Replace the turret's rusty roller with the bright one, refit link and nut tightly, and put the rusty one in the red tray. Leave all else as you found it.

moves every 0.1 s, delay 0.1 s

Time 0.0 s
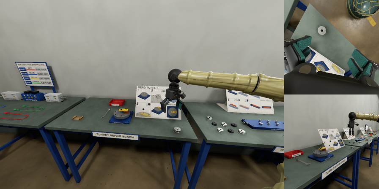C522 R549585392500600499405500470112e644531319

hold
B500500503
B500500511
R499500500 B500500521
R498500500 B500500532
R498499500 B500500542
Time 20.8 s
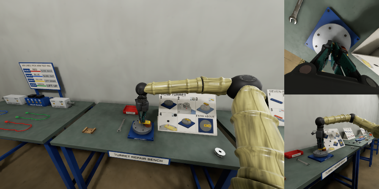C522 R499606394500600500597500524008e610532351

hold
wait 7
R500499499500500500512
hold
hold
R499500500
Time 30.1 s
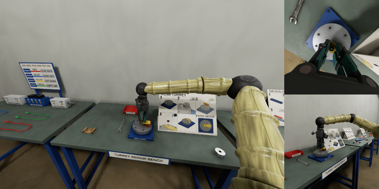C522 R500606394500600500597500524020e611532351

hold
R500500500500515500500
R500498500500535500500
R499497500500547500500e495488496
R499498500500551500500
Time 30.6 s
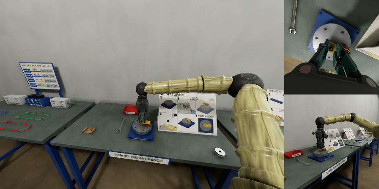C522 R500605394500600500598500481020e610529349

R500500500499553500500e495487496
R500499499499553500500
R499500499500553500500e494485495
R499499499500552500500
R499500500500552500500e493483493
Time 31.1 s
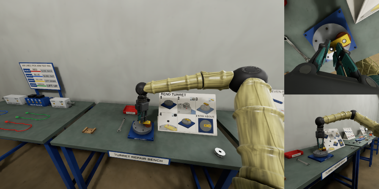C522 R500606394500600500548500412020e607522347

R500499500500554500500
R500499500500555500500e492482492
R500499499500555500500
R500500500500555501500e490481491
R499500500500555500500
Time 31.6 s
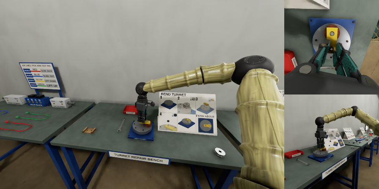C522 R500606394500600500442500418020e601510342

R499500499499555500500e486479490
R499499499499555500500
R500499500500555500500e483477488
R500499500500555500500
R500500500500554500500e478475486
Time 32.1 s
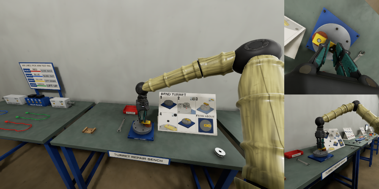C522 R500606394500600499400500508020e592498336

R500500500500554500500
R499500500500555500500e473474484
R499499499500555500500
R500499499500555500500e468475482
R500499500500555500500
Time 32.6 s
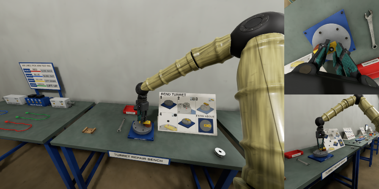C522 R500606394500600500455500589020e577484327

R500500500500555500500e461477481
R499500500500554500500
R499500500500554500500e458481480
R500500500500555500500
R500500500500548500500e460488482
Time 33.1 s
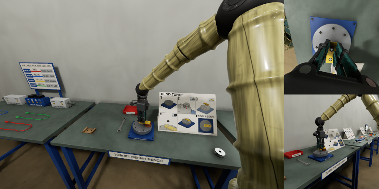C522 R500606394500600500553500585020e554473317

R500499500500527500500
R500499499500509500500
hold
R500500500500499500480
hold
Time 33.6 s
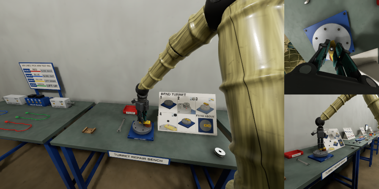C522 R500605394500600500572500569020e548471314

hold
hold
R500500499500494499500
R500500499500473499500e523506510
R500500499500454500500
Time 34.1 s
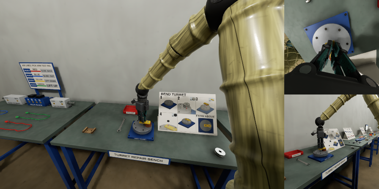C522 R500605394501600500559499581008e552472316

R500500499500446501500e548517521
R500500499500444501500
R500500499500444500500e547523522
R499499499499444500500
R499499500499444500500e541527521
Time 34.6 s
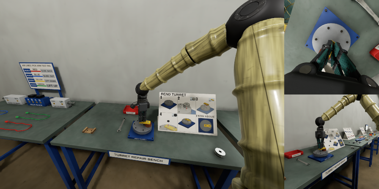C522 R500606394500600501472499596008e570480324

R499499499499445501500
R500499499500445501500e535529519
R500499499500445500500
R500499499500445500500e528529517
R499499499500445500500
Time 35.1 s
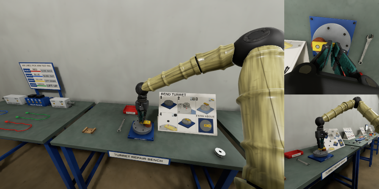C522 R500606394500600500403500525008e588494333

R500499499500445500500e522527515
R500499499500445500500
R500499499500445500500e518525512
R500499499500445500500
R500499499500445500500e513523510
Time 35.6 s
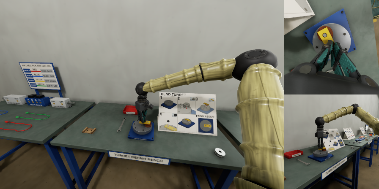C522 R500606394500600500428500430008e600508341

R500499499500445500500
R500498499500445500500e510521509
R500498499500445499500
R500498499500446499500e508519508
R500498499500447500500
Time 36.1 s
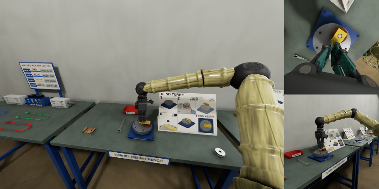C522 R500606394500600500522500403008e606518345

R500498500500448500500e507517506
R500498499501448500500
R500498499501447500500e506514505
R500498500501447500500
R500498500500448500500e504514505
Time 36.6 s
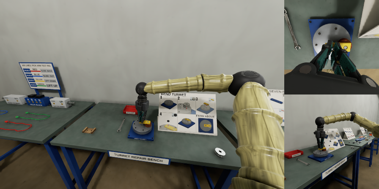C522 R500606394500600500594500465008e609527349

R500498500500449499500
R500498500501465500500
R500498500501486500500
hold
hold
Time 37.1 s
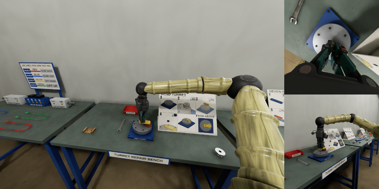C522 R500606394500600500597500524008e611532350

R500500500500500500500
hold
hold
hold
R500500500500500500500
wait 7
R500500500500500500512
hold
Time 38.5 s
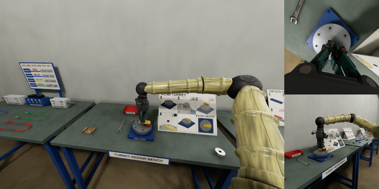C522 R500606394500600500597500525008e611532351

hold
hold
hold
R499499499500514500500
R499499499500532500500
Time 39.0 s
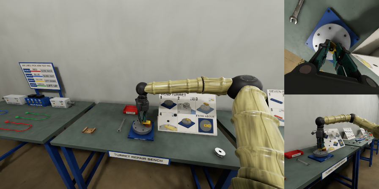C522 R500606394500600500597500523020e611532350

R499498499500543500500e496490497
R499498499500548500500
R500499500499551500500
R500499500499552500500e494485495
R499500500500552500500
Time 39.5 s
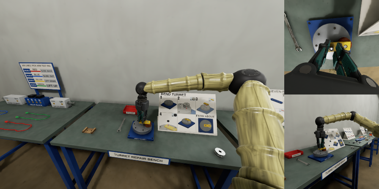C522 R500605394500600500581500442020e608525348

R499500499500553500500e494485494
R499499499500552500500
R500499500500553500500e493483493
R500499500500554500500
R500500500500555500500e491481492
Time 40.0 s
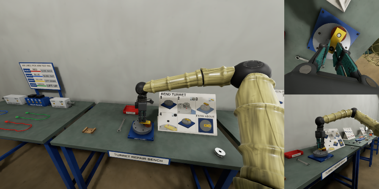C522 R500605394501600500486500401020e604515344

R499500500500555501500
R500500499499555501500e488480490
R500499499499555500500e486478489
R499499500500555500500
R499499500500555500500e482476488
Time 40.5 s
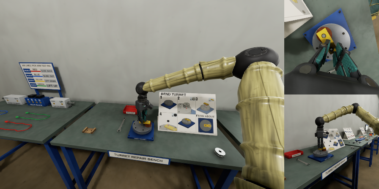C522 R500605394500600499412500452020e599506340

R500499499500555500500
R500500500500554500500e479476486
R500500500500555500500
R499500500500555500500e473475484
R499499500500555500500
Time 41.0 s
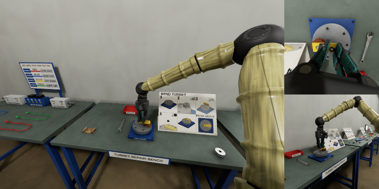C522 R500605394500600500414500550020e587492332

R500500499500554500500e468475482
R500499500500555500500
R500499500500555500500e462477481
R499500500500555500500
R500500499500555500500e458481480
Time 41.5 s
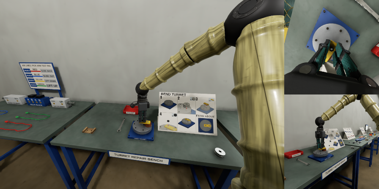C522 R500605394500600500498500600020e569479323

R500500499500555500500
R500500500500552500500e457487481
R500500500500534500500
R500500500500513500500
R501500500
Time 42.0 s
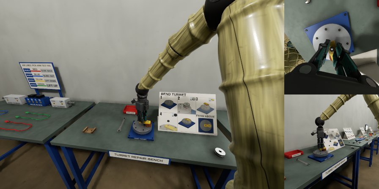C522 R500605394500600500572500569020e548471314

R500500500500499500480
hold
hold
R500500499500500500500
R500499499500498500500
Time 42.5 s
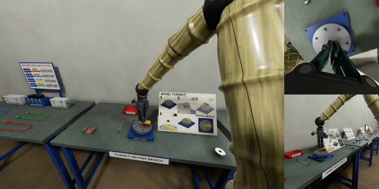C522 R500605394500600500572500569007e547471314

R500499499500479500500
R500499499500458500500e537510516
R500499499500447500500
R500499499500445500500e549518522
R499499499500445500500
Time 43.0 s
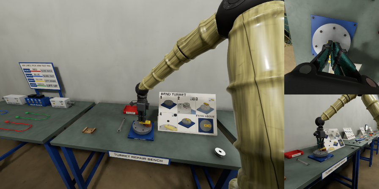C522 R500605394500600501519499598006e558474318

R499499499499444501500e545524521
R499498499499444501500e544527521
R499498499499445500500
R500498499500445500500e536528520
R499498499500445501500
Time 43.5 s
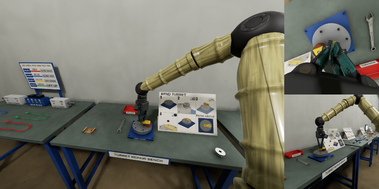C522 R500606394501600500419500559006e584489331

R500498499500445501500e531529517
R499498499500445500500
R499498499500445500500e523528515
R499498499500445500500
R500498499500445500500e519526513
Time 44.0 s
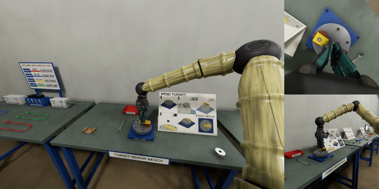C522 R500606394500600500404500471006e595501337

R500498499500445500500
R500498499500445500500e514523511
R500497499500445500500
R500497499500445500500e511521509
R499497499500445500500
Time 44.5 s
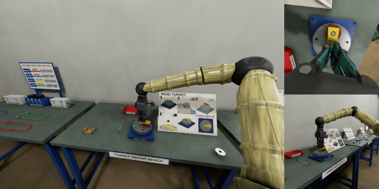C522 R500606394500600500476500403006e603513343

R499497499500446500500e509519508
R500497499501447500500
R500497499501448500500e507517506
R500497499501448500500
R500497499500448500500e505515505
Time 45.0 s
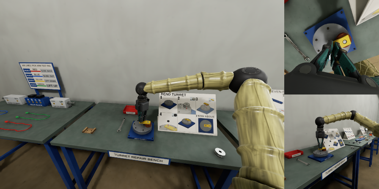C522 R500606394500600500575500434006e608525348

R499497499500448499500
R499497499501448500500e505514505
R499497499501448500500
R500497499500459500500
R500497499500480500500
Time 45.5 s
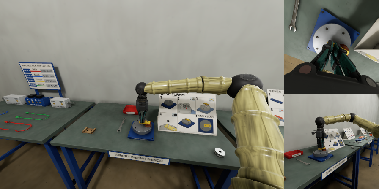C522 R499606394500600500599500514006e610531350

hold
hold
R500499499500500500500
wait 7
R500499499500500500514
hold
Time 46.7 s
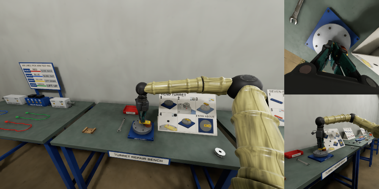C522 R500606394500600500597500524011e611532350

hold
R499500500
hold
R499499500500513500500
R500498500500535500500
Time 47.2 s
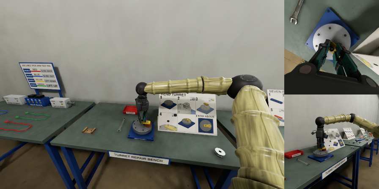C522 R499606394500600500598500522020e611532350

R499498500500548500500e496487496
R499499499500552500500
R500500500499552500500e495487495
R500499500499553500500
R500499500500553500500e494485494
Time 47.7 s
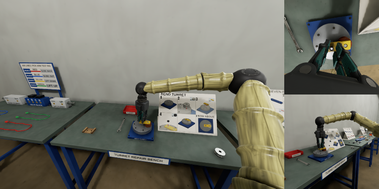C522 R500605394500600500578500438020e608525348

R499499499500552500500
R499500499500552500500e493484494
R500500500500554500500
R500499500500555500500e491482492
R500499499500555500500
